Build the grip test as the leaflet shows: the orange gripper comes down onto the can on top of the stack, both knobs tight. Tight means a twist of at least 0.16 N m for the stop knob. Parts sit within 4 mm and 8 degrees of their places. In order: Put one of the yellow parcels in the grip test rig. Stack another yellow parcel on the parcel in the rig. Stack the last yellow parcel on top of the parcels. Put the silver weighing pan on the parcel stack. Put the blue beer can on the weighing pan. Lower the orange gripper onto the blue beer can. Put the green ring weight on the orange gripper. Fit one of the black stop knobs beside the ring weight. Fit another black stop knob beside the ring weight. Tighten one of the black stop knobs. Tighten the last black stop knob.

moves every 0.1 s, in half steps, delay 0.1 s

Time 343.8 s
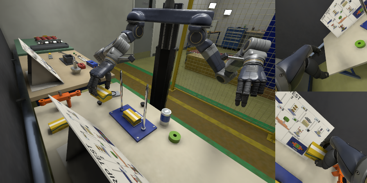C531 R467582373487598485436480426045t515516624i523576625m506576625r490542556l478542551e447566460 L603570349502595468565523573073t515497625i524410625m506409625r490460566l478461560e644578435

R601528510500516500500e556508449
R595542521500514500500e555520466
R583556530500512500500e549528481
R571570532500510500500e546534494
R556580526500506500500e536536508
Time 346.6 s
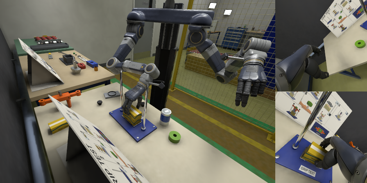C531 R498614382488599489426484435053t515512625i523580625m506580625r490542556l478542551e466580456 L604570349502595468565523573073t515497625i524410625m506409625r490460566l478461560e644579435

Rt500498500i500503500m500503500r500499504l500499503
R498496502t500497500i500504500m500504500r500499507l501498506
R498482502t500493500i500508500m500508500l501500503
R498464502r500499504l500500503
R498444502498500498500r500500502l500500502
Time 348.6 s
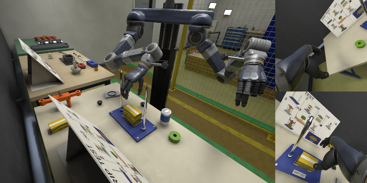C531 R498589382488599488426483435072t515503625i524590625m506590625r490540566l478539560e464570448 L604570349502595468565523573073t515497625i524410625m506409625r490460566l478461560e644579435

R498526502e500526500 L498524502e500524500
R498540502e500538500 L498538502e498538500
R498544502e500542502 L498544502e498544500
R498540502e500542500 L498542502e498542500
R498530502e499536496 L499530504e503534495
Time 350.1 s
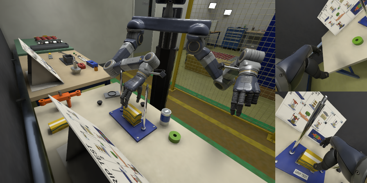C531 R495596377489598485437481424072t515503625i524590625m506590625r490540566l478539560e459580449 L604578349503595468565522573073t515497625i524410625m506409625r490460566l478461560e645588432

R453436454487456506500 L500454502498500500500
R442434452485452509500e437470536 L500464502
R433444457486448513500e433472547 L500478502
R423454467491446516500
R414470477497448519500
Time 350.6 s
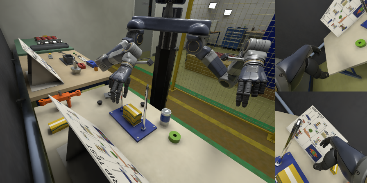C531 R481582365489595471476469408072t515503625i523590625m506590625r490540566l478539560e443573460 L604570349503595467565523573073t515497625i524410625m506409625r490460566l478461560e648583429

R410484486502448522500
R404500495505450526500
R399510502507454525500e464472545
R398520508507458525500e471476540
R399526512504462524500
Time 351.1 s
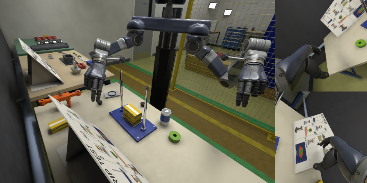C531 R452581363481593469531475408072t515503625i523590625m506590625r490540566l478539560e432566473 L604570349503595467565523573073t515497625i524410625m506409625r490460566l478461560e648583429

R401532514502464520500
R403536514499468518500
R405544515497470515500
R409548514494472511500
R413554514492474510500
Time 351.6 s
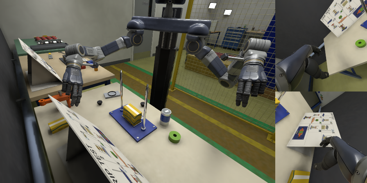C531 R425592366478589461560481422072t515503625i523590625m506590625r490540566l478539560e432570478 L604570349503595467565523573073t515497625i524410625m506409625r490460566l478461560e648583429

R417562513492476510500
R433570510495480507500e513508481
R449574509497488505500e510504478
R467564506498494502500
R487550504
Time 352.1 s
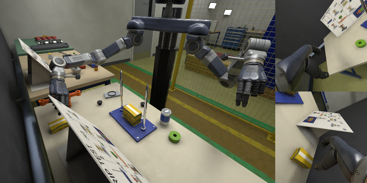C531 R409609368480587454571480432072t515503625i523590625m506590625r490540566l478539560e435573474 L604570349503595467565523573073t515497625i524410625m506409625r490460566l478461560e648583429

R496528503
R500510502
hold
hold
hold
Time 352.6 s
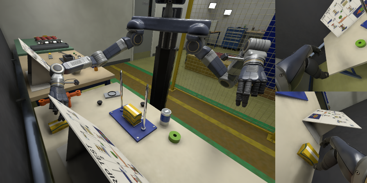C531 R408615368480587454572481433072t515503625i523590625m506590625r490540566l478539560e436574473 L604570349503595467565523573073t515497625i524410625m506409625r490460566l478461560e648583429

hold
R500496502
hold
R502496502
hold
R500498502
hold
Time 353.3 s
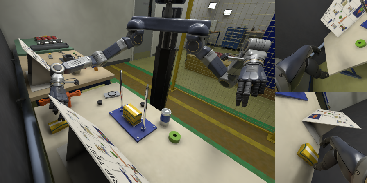C531 R408614368480587454572481433072t515503625i523590625m506590625r490540566l478539560e436574473 L604570349503595467565523573073t515497625i524410625m506409625r490460566l478461560e648583429

R500504502
R500518502498500500500
R500532502
R500542502
R502544502t500501500
R502534502t500505500i500497500m500497500l501500499
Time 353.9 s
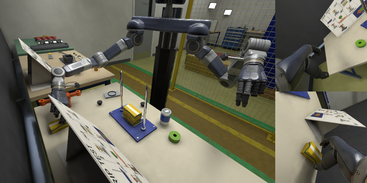C531 R408622368480586453572480433072t515503625i523590625m506590625r490540566l478539560e438577471 L604570349503595467565523573073t515497625i524410625m506409625r490460566l478461560e648583429

R501522504t500501500i500499500m500498500l501500500
R501510504t500508500i500491500m500491500
Rt500511500i500488500m500488500
Ri500488500m500488500
Rt500510500i500488500m500499500
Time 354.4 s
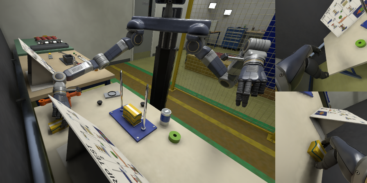C531 R408627368480586453572480433049t515514625i524578626m506578626r490540566l479539560e439578471 L604570349503595467565523573073t515497625i524410625m506409625r490460566l478461560e648583429

Rt500498500i500499500m501500500
Rt500507499i500497499m500495499r500500499l500500499
Rt501517497i499493498m500490498r500500497l500500498
Rt502523495i499489498m499489497l501500497
Rr500500497
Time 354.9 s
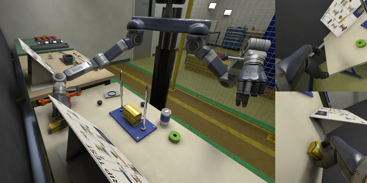C531 R408627368480586453572480433046t515516624i524576625m506577625r490540564l479539557e439578471 L604570349503595467565523573073t515497625i524410625m506409625r490460566l478461560e648583429

Rt502524495i499487498m500487497r500500497l501501497
R502496502r500500497
R502488502r500500497l500500498
R502472502t501524495r500501497l500500498
R509452503
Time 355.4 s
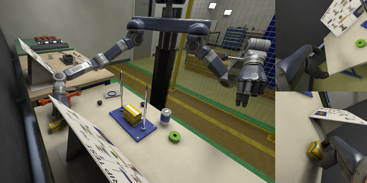C531 R408624368480586453572480433045t516515624i524575625m507576625r490540559l479539554e439578471 L604570349503595467565523573073t515497625i524410625m506409625r490460566l478461560e648583429

R525428502e482490526 L501498504
R541414503r500501498l500501498e479488530
R556414504500502498500e483492530
R567420502500504498500e487492527
R578426502500506500500r499501499l500501499
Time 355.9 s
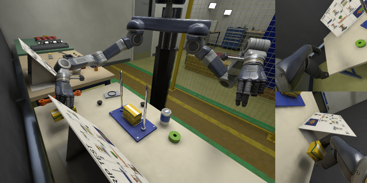C531 R420603368480586454570480432045t516515624i524575625m507576625r490542557l479541551e434575480 L604570349503595467565523573073t515497625i524410625m506409625r490460566l478461560e648583429

R586432503500508500500
R590438504500512498500
R592440504498516498500
R594444505498522500500e491478494
R597452507500530500500
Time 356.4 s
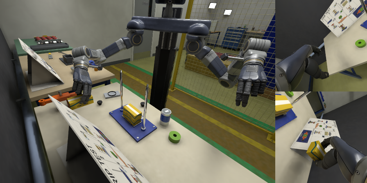C531 R445587369472586456560480423045t516515624i524575625m507576625r490542556l478541551e431572482 L604570349503595467565523573073t515497625i524410625m506409625r490460566l478461560e648583429

R593462508502536498500
R585470509500542498500
R573478509500544500500
R563486509500544500500
R557492510500544498500
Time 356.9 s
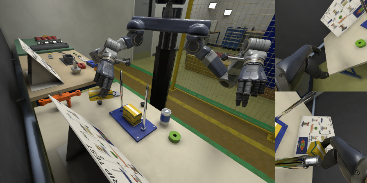C531 R468580371458586472523480405045t516515624i524575625m507576625r490542556l478541551e435569468 L604570349503595467565523573073t515497625i524410625m506409625r490460566l478461560e648583429

R553496511500544500500
R549500511500544500500
R547504512500544500500
R545508512500542500500
R543510511500542500500e560488440
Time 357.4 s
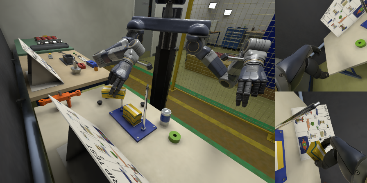C531 R480580374451586489487480403045t516515624i524575625m507576625r490542556l478541551e449567449 L604570349503595467565523573073t515497625i524410625m506409625r490460566l478461560e648583429

R541514511500544502500e563490446
R537516512500542502500e565496454
R530516511500536500500e552492464
R528516509500528500500e532448464
R528520511502530500500e521392460
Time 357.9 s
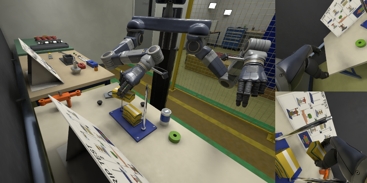C531 R490585377449586507453480414045t516515624i524575625m507576625r490542556l478541551e463561437 L604570349503595468565523573073t515497625i524410625m506409625r490460566l478461560e648583429

R526526511502538500500e539380458
R528536511500540498500e559418465
R531550513498532498500e557476477
R525556512500520498500e544508486
R512554510e529506491
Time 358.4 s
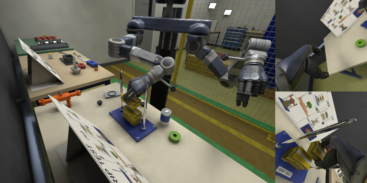C531 R498599380454586522429480432045t516515624i524575625m507576625r490542556l478541551e475545429 L604570349503595467565523573073t515497625i524410625m506409625r490460566l478461560e647583429

R505538505500502500500e517502495
R500514502e506498499
R501502504
hold
hold
